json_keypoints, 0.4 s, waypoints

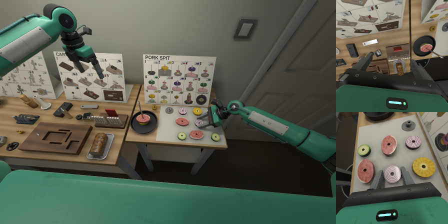R 543 -146 17, 0 71 -71, 100 1 0, 51. L 600 403 283, 0 0 -100, -33 -94 0, 110. Base. Head 5 52. Camera 131 7 623, 62 5 -79, 8 -100 0
{"right": {"points": [543.6, -231.2, 101.7, 507.8, -146.5, 16.8, 578.6, -146.1, 16.9]}, "left": {"points": [600.5, 402.7, 402.7, 578.5, 341.3, 282.8, 621.5, 464.0, 282.6]}, "base": [0.0, 0.0, 0.000], "head": [0.079, 0.901]}

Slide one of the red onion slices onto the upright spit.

{"right": {"points": [543.7, -231.3, 112.8, 511.3, -146.7, 28.0, 574.9, -146.3, 27.9]}, "left": {"points": [600.5, 402.5, 402.8, 578.4, 341.1, 283.0, 621.5, 463.7, 282.7]}, "base": [0.0, -0.1, 0.000]}
